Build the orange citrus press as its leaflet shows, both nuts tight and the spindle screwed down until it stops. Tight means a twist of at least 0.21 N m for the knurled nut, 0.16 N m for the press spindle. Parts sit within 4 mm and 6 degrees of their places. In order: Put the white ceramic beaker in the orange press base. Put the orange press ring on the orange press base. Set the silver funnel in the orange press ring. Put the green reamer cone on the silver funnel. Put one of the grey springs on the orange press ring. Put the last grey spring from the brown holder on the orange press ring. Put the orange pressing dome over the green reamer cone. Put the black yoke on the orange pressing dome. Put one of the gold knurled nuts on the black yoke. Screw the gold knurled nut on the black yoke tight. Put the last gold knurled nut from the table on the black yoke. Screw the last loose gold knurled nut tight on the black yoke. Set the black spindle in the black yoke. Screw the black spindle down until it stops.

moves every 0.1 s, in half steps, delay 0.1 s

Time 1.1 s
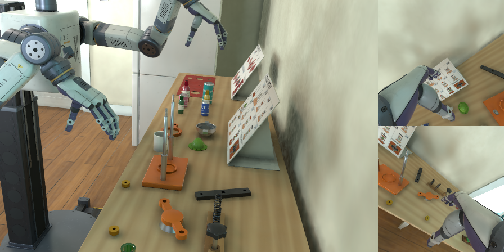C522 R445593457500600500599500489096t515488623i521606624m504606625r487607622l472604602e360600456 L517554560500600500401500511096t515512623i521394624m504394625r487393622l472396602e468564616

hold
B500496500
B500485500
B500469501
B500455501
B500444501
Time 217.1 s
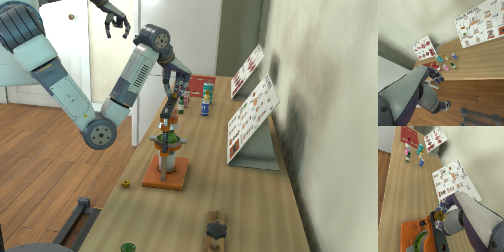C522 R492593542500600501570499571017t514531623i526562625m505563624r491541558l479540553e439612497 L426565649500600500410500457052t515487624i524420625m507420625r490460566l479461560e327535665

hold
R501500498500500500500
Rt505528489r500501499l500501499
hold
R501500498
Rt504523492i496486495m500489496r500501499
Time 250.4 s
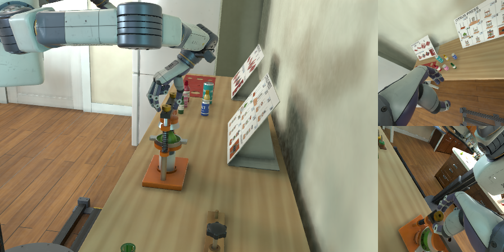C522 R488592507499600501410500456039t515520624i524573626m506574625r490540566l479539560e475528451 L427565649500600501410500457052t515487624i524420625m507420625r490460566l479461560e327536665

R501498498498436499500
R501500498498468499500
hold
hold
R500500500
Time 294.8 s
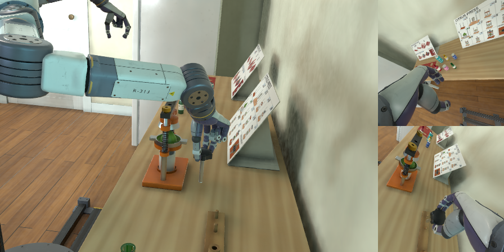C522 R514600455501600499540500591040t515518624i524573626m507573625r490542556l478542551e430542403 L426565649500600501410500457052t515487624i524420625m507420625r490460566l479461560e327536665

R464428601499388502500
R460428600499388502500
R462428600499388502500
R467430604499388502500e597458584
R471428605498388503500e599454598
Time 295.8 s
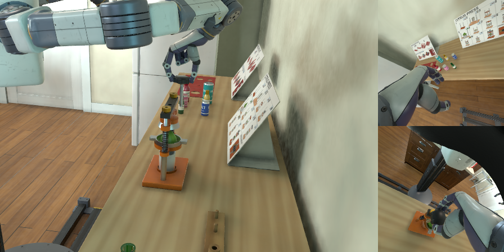C522 R497567503502600500401501516040t515518624i524573626m507573625r490542556l478542551e469526439 L427565649500600501410500457052t515487624i524420625m507420625r490460566l479461560e327536665

R464494611497398500500e535440631
R472514595497416500500e521450616
R482532565500442500500e513474581
R492544529500470500500e505488542
R501540506e500494516
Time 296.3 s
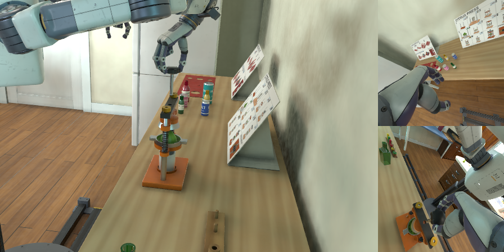C522 R490569525501600500414501449040t515518624i524573626m507573625r490542556l478542551e477516467 L426566650500600500410500457052t515487624i524420625m507420625r490460566l479461560e327536665

Re499496502
hold
Rt503521496i499489498m499490497r500501500
hold
hold
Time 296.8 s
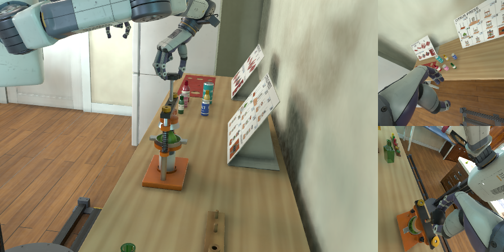C522 R491572524501600500415501448040t516518624i524573626m506573625r490543556l478542551e477515469 L426565649500600501410500457052t515487624i524420625m507420625r490460566l479461560e327536665

hold
R500502497t500521495
R498502496502500501500
R497504498503500502500
R497504498
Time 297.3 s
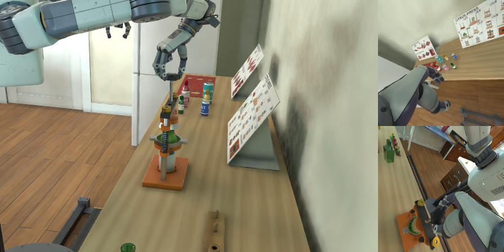C522 R490573524501600500415501448040t515518624i524573626m506573625r490543556l478542551e477515469 L427565649500600501410500457052t515487624i524420625m507420625r490460566l479461560e327536665

R497506498502500504500
R498508496
R500510497
R500512500
R500512500
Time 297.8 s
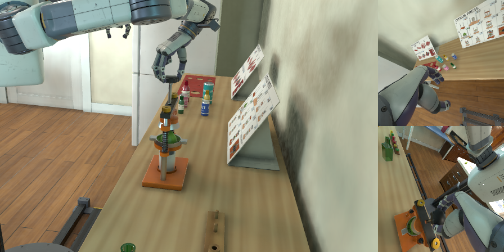C522 R490575524499600501415500448040t515518624i524573626m506573625r490543556l478542551e477517468 L427565649500600501410500457052t515487624i524420625m507420625r490460566l479461560e327536665

R500512500
R500510500
R500512500
R500512500
R500512500
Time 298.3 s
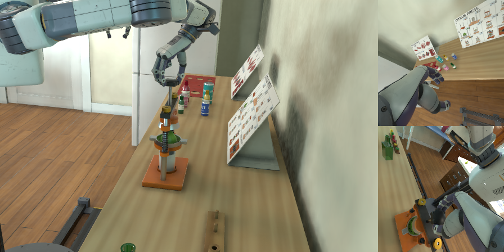C522 R490578524499600501415500448040t515518624i524573626m506573625r490543556l478542551e477518468 L427565649500600501410500457052t515487624i524420625m507420625r490460566l479461560e327536665

R500510500
R500510500
R500510500
R498512499
R498512499
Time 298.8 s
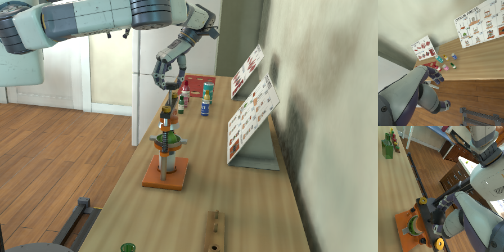C522 R490580524499600501415500448040t515518624i524573626m506573625r490543556l478542551e478519468 L427565649500600501410500457052t515487624i524420625m507420625r490460566l479461560e327536665

R500512500
R500510500
hold
R498506499
R500506500
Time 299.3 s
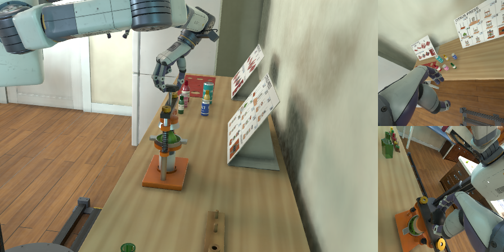C522 R490582524499600501415500448040t515517624i524572625m506572625r490543556l478542551e478520468 L426565649500600501410500457052t515487624i524420625m507420625r490460566l479461560e327536665

R500500500
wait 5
R500500500500508500500t502521496i499491498m500492498
R500500500500520500500
R500502500500546500500t502520496
R500502500500572500500t502519496
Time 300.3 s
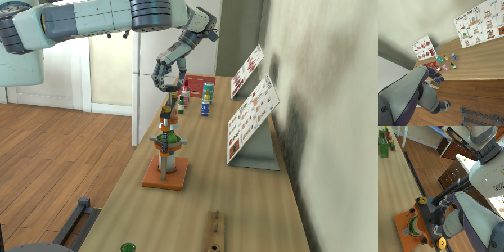C522 R490582524499600501411500455040t515518624i524572625m506573625r490543556l478542551e478521467 L426565649500600500410500457052t515487624i524420625m507420625r490460566l479461560e327536665

R501500498500592500500
R501500498500602503500
R501500498500604503500
R501500498499608502500
R500500497500606500500
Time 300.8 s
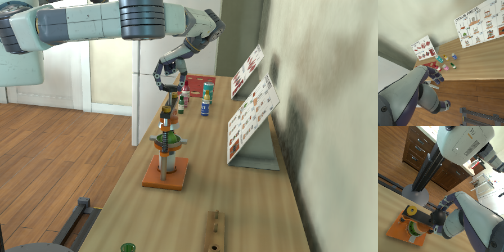C522 R490582524499600501404499529040t514518624i524572625m506573625r490543556l478542551e475524454 L426565649500600500410500457052t515487624i524420625m507420625r490460566l479461560e327536665

R500500497500606500500
R501500496500606500500t504518497
R501502496499606502500
R500502497499608502500
R498502496500608500500
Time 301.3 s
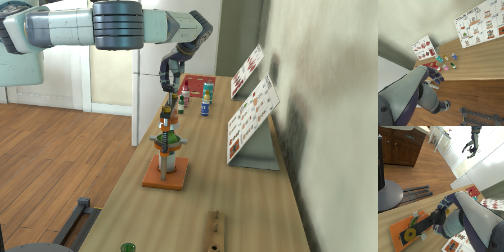C522 R490582524499600500459499591040t513519624i524573625m506574625r490543556l478542551e466527434 L426565649500600500410500457052t515487624i524420625m507420625r490460566l479461560e327536665

R498502496500606500500
R498502496500604500500t505516497m499489497
R498502496499606502500
R495502496499606502500
R495502496499608502500
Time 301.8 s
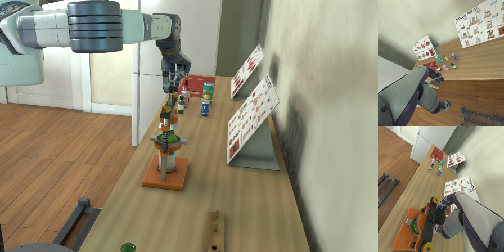C522 R490582524498600501543500590040t515520624i524574626m506575625r490543556l478542551e457527423 L427565649500600500410500457052t515487624i524420625m507420625r490460566l479461560e327536665

R497502498497606500500
R496500499497608500500
R496500499497606500500
R496500499499606502500t501515497i499488498m500489497
R496500499499608502500
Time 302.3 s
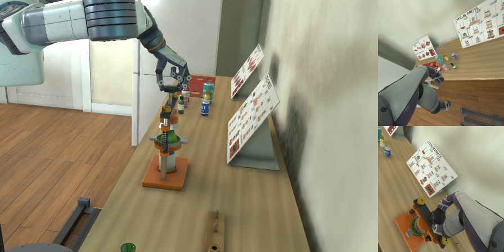C522 R490582524499600503596501527040t516520624i524574626m506575625r490543556l478542551e463522431 L427565649500600501410500457052t515487624i524420625m507420625r490460566l479461560e327536665

R496500499499608502500
R496500499497606500500
R497500500497606500500
R496500502498606503500
R496500502498608503500
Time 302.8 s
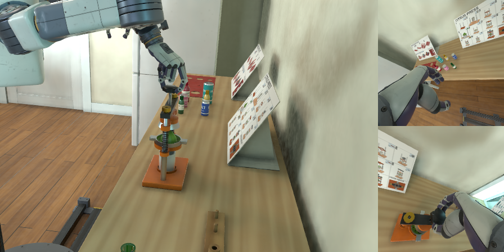C522 R491582524501600504583501444040t516519624i524574626m506574625r490543556l478542551e473517453 L427565649500600501410500457052t515487624i524420625m507420625r490460566l479461560e327536665

R497500500499602502500
R497500500499592502500
R498500503499568502500t500516497i499490498
R499500502499538502500
hold
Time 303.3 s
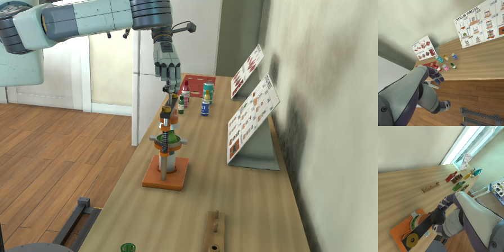C522 R491582524502600502526501403040t516519624i524573626m506574625r490543556l478542551e478520467 L427565649500600501410500457052t515487624i524420625m507420625r490460566l479461560e327536665

hold
hold
hold
R499500502500498500500t500509499i500495499m500494499e499492502
R499500502500494500500t500501500i500499500m500499500e496484502
R499500502500480500500t500498500i500502500m500502500e493472499
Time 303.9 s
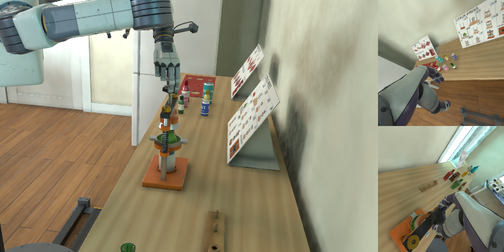C522 R491582524502600502524501403041t515518625i524573626m506574625r490543556l478542551e478520468 L427565649500600501410500457052t515487624i524420625m507420625r490460566l479461560e327536665

R499500502500464500500t500496500i500504500m500504500e489468494
R500500503498436499500t499491500i500510500m500509500r500499502l500499501
R502500501498410499500t499487500i500515500m500513500r500497503l500498504e485482458
R501500498497390500500t500491500i500512500m500510500r500498506l501497504
R501500498498380499500i500505500r500500504l501499505
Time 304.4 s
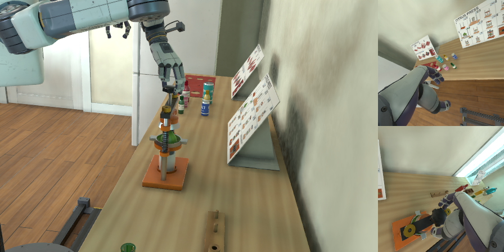C522 R491583524501600502565500424064t515507625i524587626m506585625r490541558l478540553e476514465 L427565649500600500410500457052t515487624i524420625m507420625r490460566l479461560e327536665

R500502497498376499500r500500503e464510393
R498500499498374499500i500498500r500500502l501500503
R498500499498374499500r500500502l500500502
R500500500498376499500r500500502l500500502e442544383
R501500498501384498500r500500502l500500502
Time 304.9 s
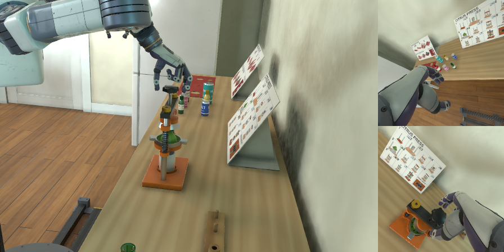C522 R490583524500600500599500514068t515505625i524588626m506588625r490541563l478539558e468518441 L426565649500600500410500457052t515487624i524420625m507420625r490460566l479461560e327536665

R503500500501392498500r500500502
R503500500502402501500
R503500500502406501500r500499501e473518466
R504500498502412501500
R504498498503414500500
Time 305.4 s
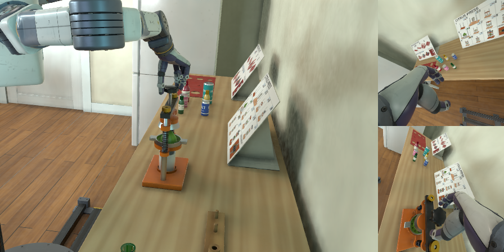C522 R490583524500600500555500584068t515505625i524588626m506588625r490540566l478539560e458525424 L426565649500600501410500457052t515487624i524420625m507420625r490460566l479461560e327536665

R503500500502414501500e511524506
R502500501500410500500e524536518
R502500501499398502500e538544535
R502500501499386502500
R502498501502376501500
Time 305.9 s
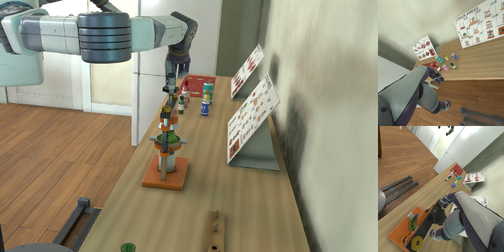C522 R491583524500600500484501599068t515505625i524588626m506588625r490540566l478539560e461531426 L426565649500600501410500457052t515487624i524420625m507420625r490460566l479461560e327536665

R499500502500374500500
R499500502500372500500
R500500503498374499500e556498607
R502500501497372500500e546480607
R503502500497372500500
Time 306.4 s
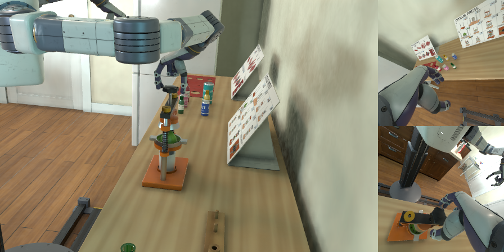C522 R491583524500600501408500539068t515505625i524588626m506588625r490540566l478539560e473535446 L427565649500600501410500457052t515487624i524420625m507420625r490460566l479461560e327536665

R500502500498372499500e529478596
R500502500498374499500e518456588
R498498499497388498500e506428573
R500498497497408498500e498428557
R500496497497442498500
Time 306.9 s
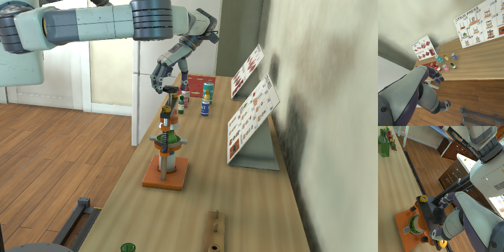C522 R490583524499600501416500446068t515505625i524588626m506588625r490540566l478539560e479526467 L427565649500600501410500457052t515487624i524420625m507420625r490460566l479461560e327536665

R502498497498472499500
hold
hold
hold
hold
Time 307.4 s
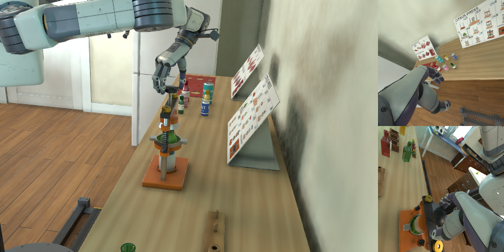C522 R491583524500600500428500431068t515505625i524588626m506588625r490540566l478539560e478521471 L427565649500600501410500457052t515487624i524420625m507420625r490460566l479461560e327536665

hold
Rt500504500i500496500m500495500
R500502500
R500502500500502500500t500504500m500495500
R499502502500504500500t500504500i500496500m500495500
